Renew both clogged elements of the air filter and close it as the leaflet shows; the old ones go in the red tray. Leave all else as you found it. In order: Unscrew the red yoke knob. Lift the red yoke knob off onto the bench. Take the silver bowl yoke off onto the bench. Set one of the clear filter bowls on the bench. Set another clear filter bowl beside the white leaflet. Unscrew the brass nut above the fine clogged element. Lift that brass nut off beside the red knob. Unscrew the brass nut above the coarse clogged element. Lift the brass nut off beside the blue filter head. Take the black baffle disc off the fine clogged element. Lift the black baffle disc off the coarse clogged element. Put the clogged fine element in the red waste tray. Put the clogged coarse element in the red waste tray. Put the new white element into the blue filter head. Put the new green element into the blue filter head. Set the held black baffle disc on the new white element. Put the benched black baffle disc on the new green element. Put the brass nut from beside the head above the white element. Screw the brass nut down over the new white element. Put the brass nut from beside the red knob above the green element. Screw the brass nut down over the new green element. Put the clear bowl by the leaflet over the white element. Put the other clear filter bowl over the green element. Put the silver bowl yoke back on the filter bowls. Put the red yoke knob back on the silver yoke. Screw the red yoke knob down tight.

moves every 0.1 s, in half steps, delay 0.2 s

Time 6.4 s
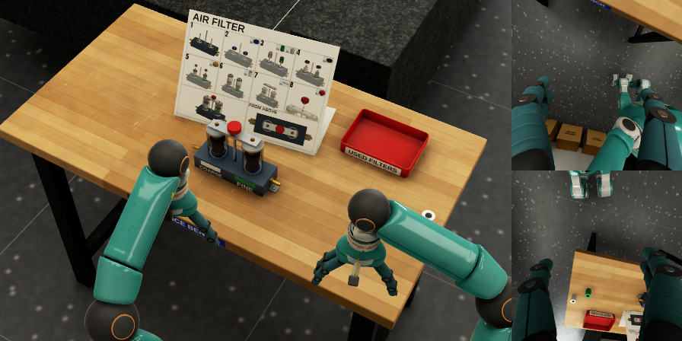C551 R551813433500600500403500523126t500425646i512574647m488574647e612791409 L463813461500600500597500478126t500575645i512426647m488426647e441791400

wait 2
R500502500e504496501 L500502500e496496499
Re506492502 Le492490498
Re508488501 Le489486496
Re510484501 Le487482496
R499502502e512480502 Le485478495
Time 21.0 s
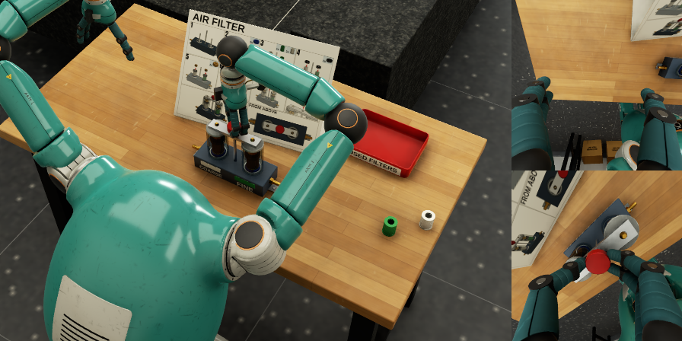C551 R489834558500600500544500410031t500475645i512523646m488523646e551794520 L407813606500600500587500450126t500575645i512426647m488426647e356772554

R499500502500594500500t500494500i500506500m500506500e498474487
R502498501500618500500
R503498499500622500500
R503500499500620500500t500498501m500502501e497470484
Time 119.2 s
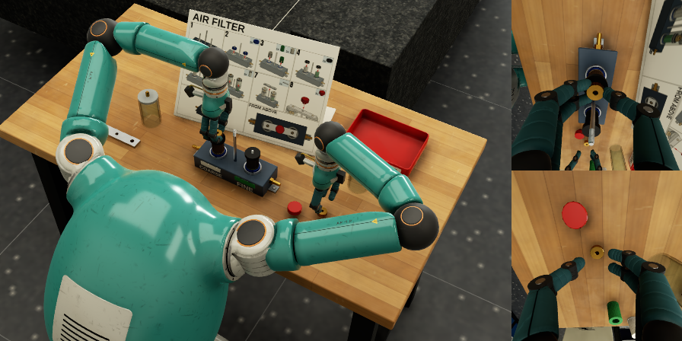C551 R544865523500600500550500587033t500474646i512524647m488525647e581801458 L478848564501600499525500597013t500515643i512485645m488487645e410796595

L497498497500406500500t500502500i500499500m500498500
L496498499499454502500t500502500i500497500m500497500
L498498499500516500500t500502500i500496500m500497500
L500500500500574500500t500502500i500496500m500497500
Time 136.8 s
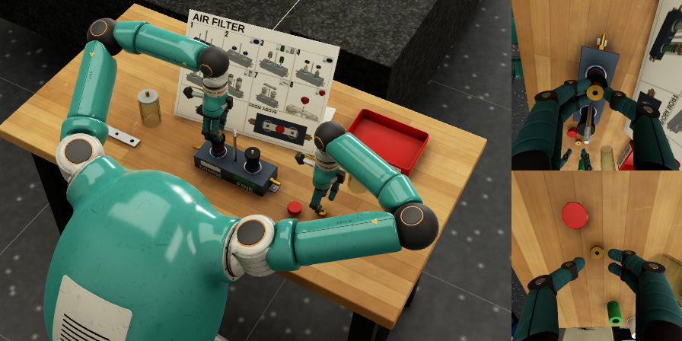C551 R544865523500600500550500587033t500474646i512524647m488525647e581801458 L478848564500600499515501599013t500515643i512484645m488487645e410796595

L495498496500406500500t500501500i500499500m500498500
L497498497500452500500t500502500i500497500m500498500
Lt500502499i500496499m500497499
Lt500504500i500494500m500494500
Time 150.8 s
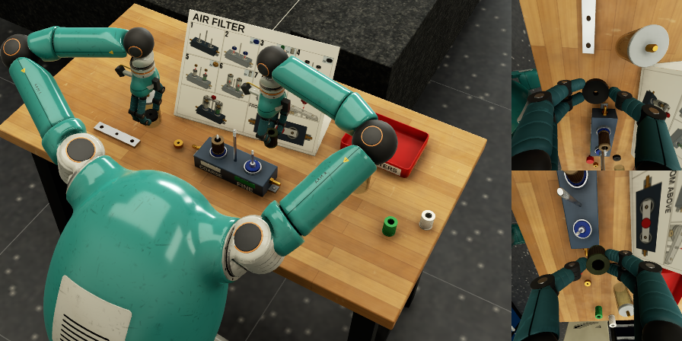C551 R521839556500600500550500587023t500480644i512519646m488519646e566788499 L434847580500600500550500587033t500525645i512476646m488475646e360801585

R612520531e523526480
R612520529e519526485
R612520529e513520492
R614520532
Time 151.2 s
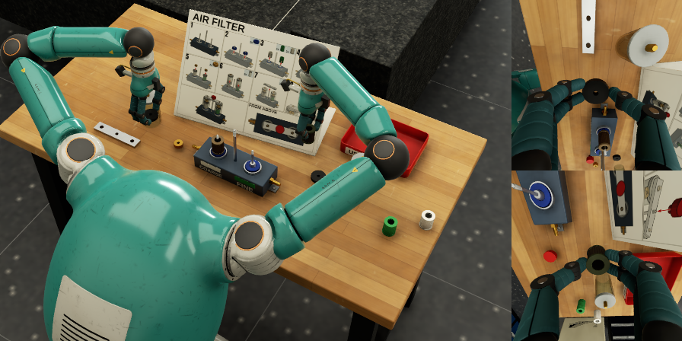C551 R542843562500600500550500587023t500480644i512519646m488519646e571794494 L434847580500600500550500587033t500525645i512476646m488475646e360801585

R613522534501502498500
R609524532
R608524530
R607530527
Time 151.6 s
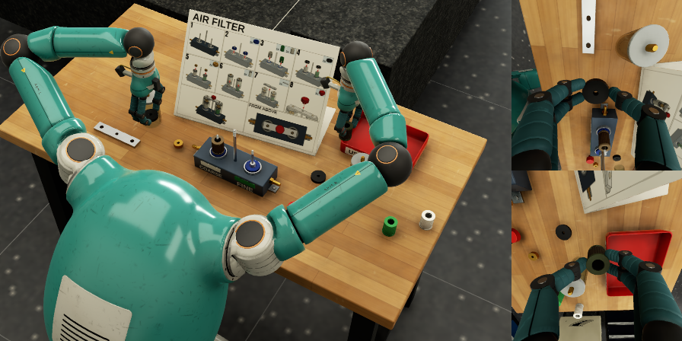C551 R566847569500600500550500586022t500480644i512519646m488519646e572799496 L434847580500600500550500587033t500525645i512476646m488475646e360801585

R601536526
R575544522
R548552515e495524522
R524558510e501524511
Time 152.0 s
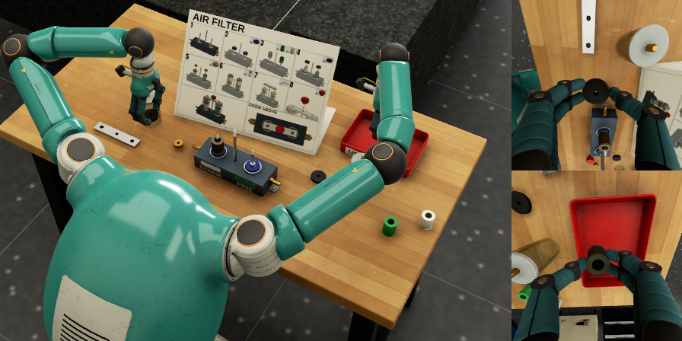C551 R587855575500600499550501586022t500480644i512519646m488519646e571805502 L434847580500600500550500587033t500525645i512476646m488475646e360801585

R509560505e506526502
R500550500e508518496
R498532499t500508497i500493498m500494498
R498512499t500503499i500498499m500498499
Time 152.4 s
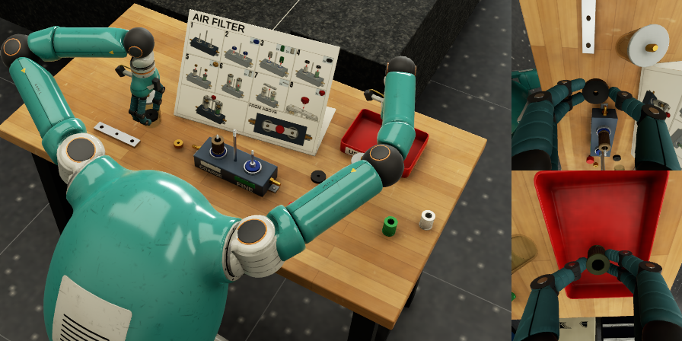C551 R590867576500600500550500586022t500480644i512519646m488519646e572810503 L434847580500600500550500587033t500525645i512476646m488475646e360801585

R500504500t500499500i500501500m500501500
Rt500498500i500502500m500502500
Rt500497500i500503500m500503500
Rt500496500i500504500m500504500
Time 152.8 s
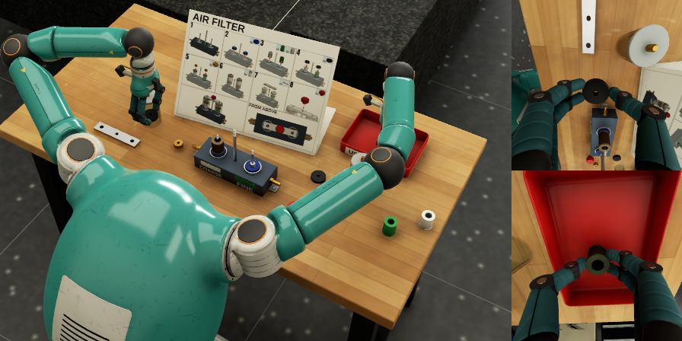C551 R590869576501600500550500586026t500478645i512521646m488520646e572811503 L434847580500600500550500587033t500525645i512476646m488475646e360801585

Rt500489500i500511500m500511500 Lt500493498m500508498
Rt500491501m500510501
Rt500493501i500508501m500508501
hold
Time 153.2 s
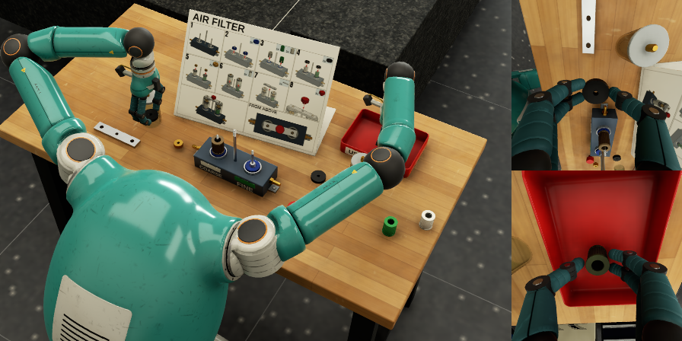C551 R590869576501600500550500586043t500469645i512529646m488529646e572811503 L434847580500600500550500587033t500525645i512476646m488475646e360801585

hold
Rt500499500i500501500m500501500
hold
R500490500
R498478499
R498464499
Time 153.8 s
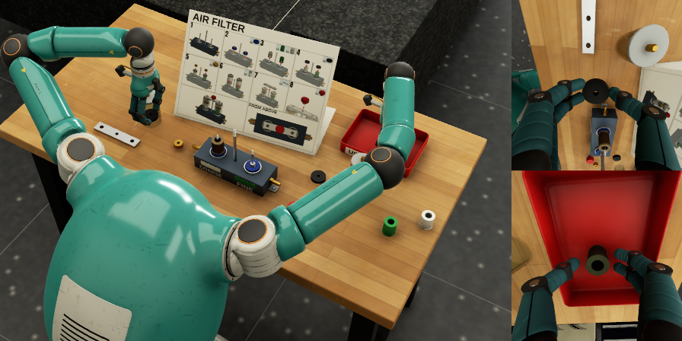C551 R590868576500600500550500586050t500466646i512533647m488533647e572810503 L434847580500600500550500587033t500525645i512476646m488475646e360801585

R501458498
R502460501
R501470503
R499484502
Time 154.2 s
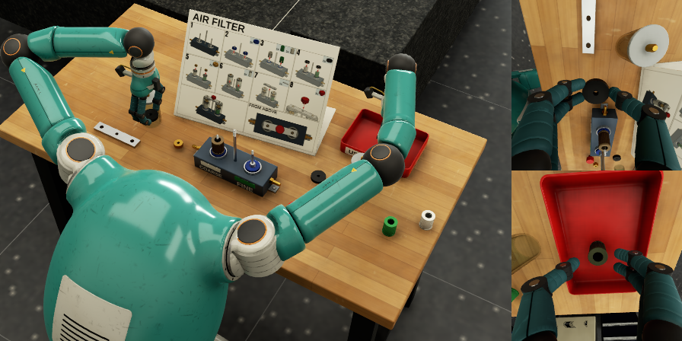C551 R590859576500600500550500586050t500466646i512533647m488533647e571807503 L434847580500600500550500587033t500525645i512476646m488475646e360801585

hold
hold
hold
R497482497
R490464493
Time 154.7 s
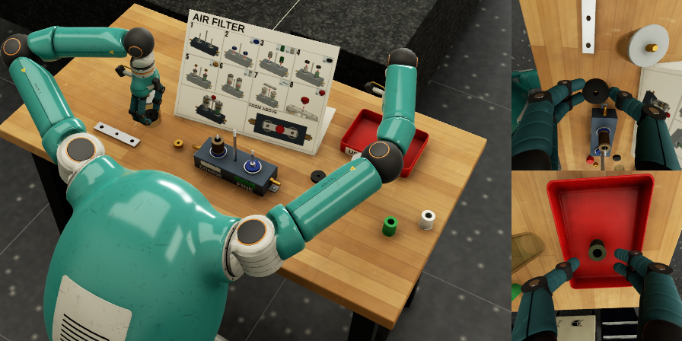C551 R590858576500600500550500586050t500466646i512533647m488533647e570806504 L434847580500600500550500587033t500525645i512476646m488475646e360801585

R471448480
R450444465e513464460
R430450449e517460438
R416462440
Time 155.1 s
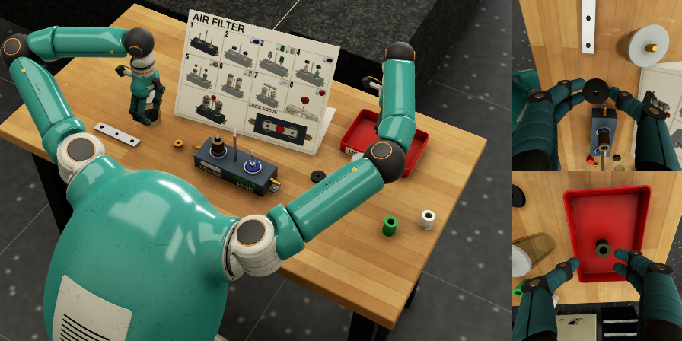C551 R584848572501600500550499586050t500466646i512533647m488533647e572801499 L434847580500600500550500587033t500525645i512476646m488475646e360801585

R407474437
R401478441
R397480449
R394480458
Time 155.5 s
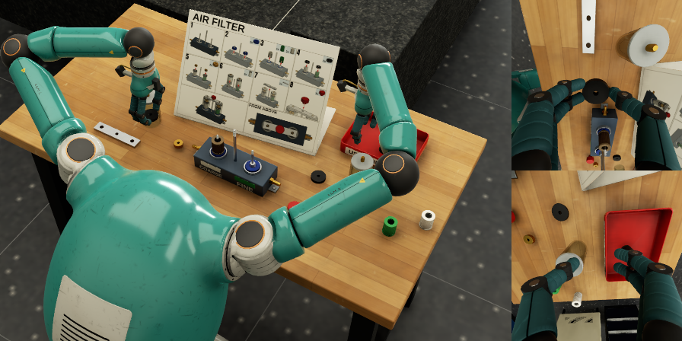C551 R565842559501600501550499586050t500466646i512533647m488533647e576796485 L434847580500600500550500587033t500525645i512476646m488475646e360801585

R390480470e489476501
R388480482e482472517
R387482492e477474535
R387482500e471474545
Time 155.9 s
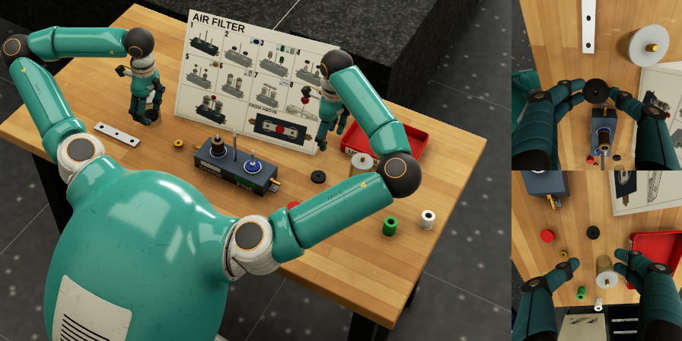C551 R542837551501600500550499586050t500466646i512533647m488533647e574791485 L434847580500600500550500587033t500525645i512476646m488475646e360801585

R386482508499498502500e464472556
R388484517e455472563
R389484526
R392484531
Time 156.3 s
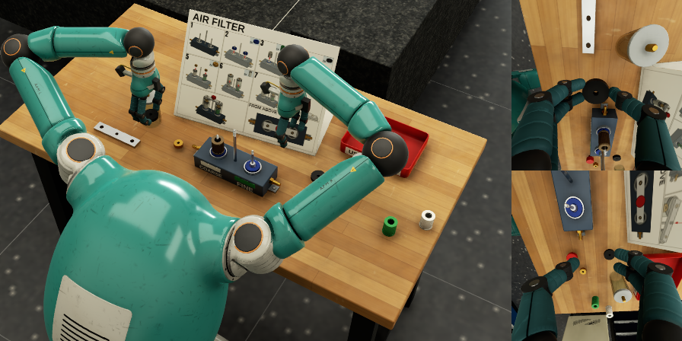C551 R514833553501600500550499587050t500466646i512533647m488533647e566785496 L434847580500600500550500587033t500525645i512476646m488475646e360801585

R391484533
R394490531
R398514531e429488559
R407540529e434500555
